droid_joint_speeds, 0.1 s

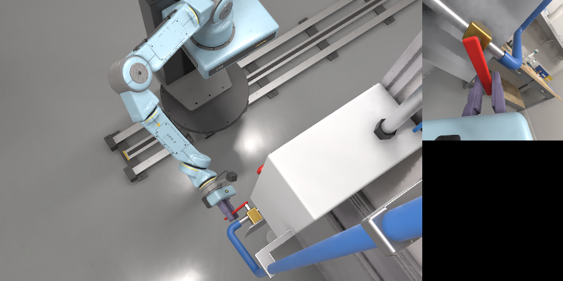R joints 73 71 53 101 117 48 -83, 658 -326 960, 100 1 0, 0 -62 79, 15. Torso joints 530. Camera 798 -488 2297, -26 17 -95, 55 84 0

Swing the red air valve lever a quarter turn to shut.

[0.06, 0.15, 0.17, 0.06, 0.14, -0.10, 0.38, 1.00, -0.010]
